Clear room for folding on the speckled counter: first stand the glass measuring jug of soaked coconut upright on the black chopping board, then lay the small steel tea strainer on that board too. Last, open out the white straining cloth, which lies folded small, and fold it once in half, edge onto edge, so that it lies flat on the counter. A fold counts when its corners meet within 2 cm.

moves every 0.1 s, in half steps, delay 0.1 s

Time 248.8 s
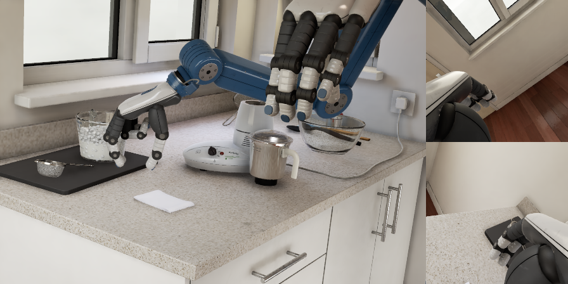C515 R466615631496600501400496503049t521532676i533601678m509602678r486557593l470555584e583576700 L537544482500600500557500582136t521515675i530352677m506351678r482350673l460353646e654536513

R573542477499484496500t500499500
R557538481500488498500
R542528487498492499500
R523514494
hold
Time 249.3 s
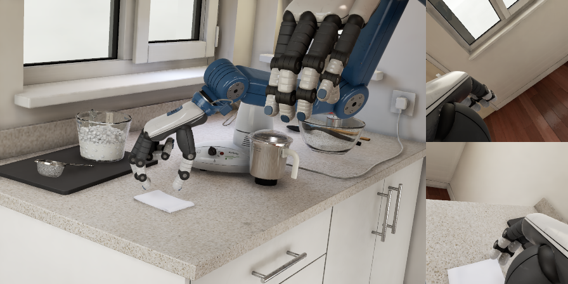C515 R481625626497600500400497491050t521531676i534602678m509602677r486557593l470555584e595576705 L537544482500600500557500582136t521515675i530352677m506351678r482350673l460353646e654536513

hold
R502496501
R504498501
R506510500
R508520500
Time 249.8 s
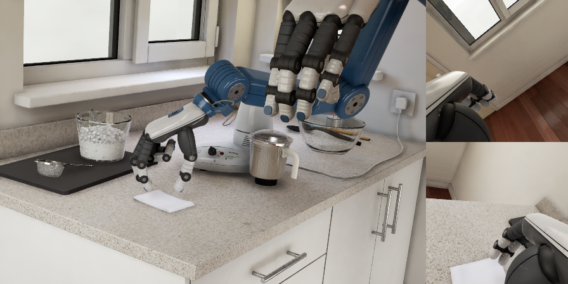C515 R481626626498600499400498491050t521531676i534602678m509602677r486557593l470555584e596577705 L537544482500600500557500582136t521515675i530352677m506351678r482350673l460353646e654536513

R509522502
R507518502
R506512500
R504508501
hold
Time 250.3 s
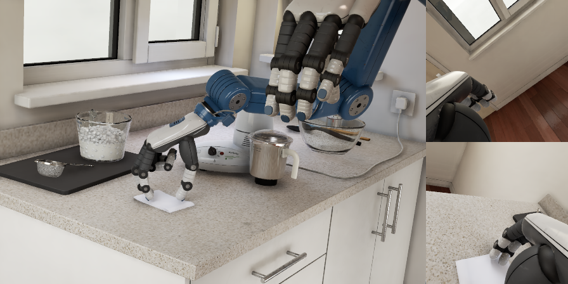C515 R482631626498600500400498491050t521531676i534602678m509602677r486557593l470555584e598577704 L537544482500600500557500582136t521515675i530352677m506351678r482350673l460353646e654536513

hold
hold
hold
R504500501
R504500499
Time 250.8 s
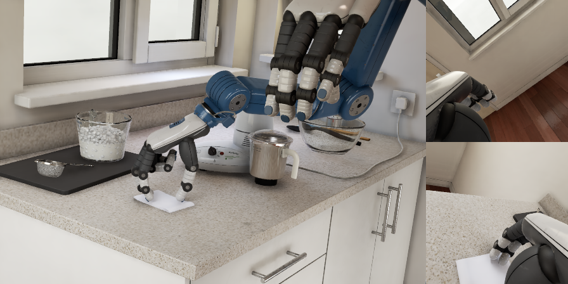C515 R482632626498600500400498491050t521531676i534602678m509602677r486557593l470555584e598577704 L537544482500600500557500582136t521515675i530352677m506351678r482350673l460353646e654536513

R509500485
R517500471500498502500
R525498459500496502500t501499501e497508478
R529498451e496510474
R528500448500498500500e498512468
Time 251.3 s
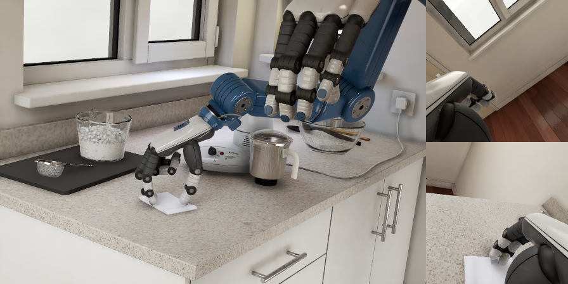C515 R485632621497600500401497490050t520531676i534602678m509602677r486557593l470555584e599578702 L537544482500600500557500582136t521515675i530352677m506351678r482350673l460353646e654536513

R528500448500496500500
R528500448500496500500
R530500447500496500500t502499500
R530500447
R530500447500498500500
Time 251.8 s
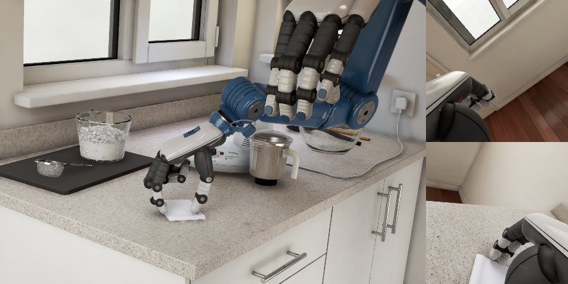C515 R492632605498600500401498487050t520532677i534602678m509602677r486557593l470555584e600581694 L537544482500600500557500582136t521515675i530352677m506351678r482350673l460353646e654536513

R530500449500496500500
R530500449t502498500
R528500448498496500500t502498501
R528498448e496508468
R528498449t502498501e481502482
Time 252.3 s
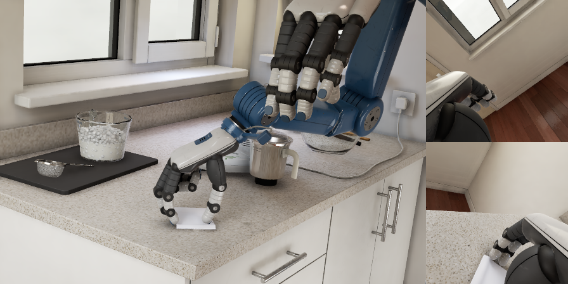C515 R499632593498600500401498484050t521531676i534602678m509602677r486557593l470555584e601584685 L537544482500600500557500582136t521515675i530352677m506351678r482350673l460353646e654536513

R527500454500498502500e469498491
R523500461500496500500t502499500e475498490
R517500471e489502482
R510500483e497502486
R507500494
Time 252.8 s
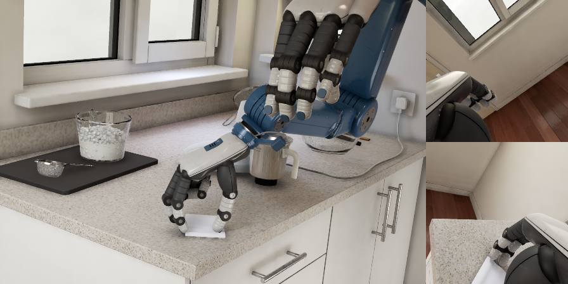C515 R504632581498600500402498482051t522530677i534602678m509602677r486557593l470555584e597584682 L537544482500600500557500582136t521515675i530352677m506351678r482350673l460353646e654536513

hold
hold
Rt501500500
hold
Rt500502499i500499500m500499500
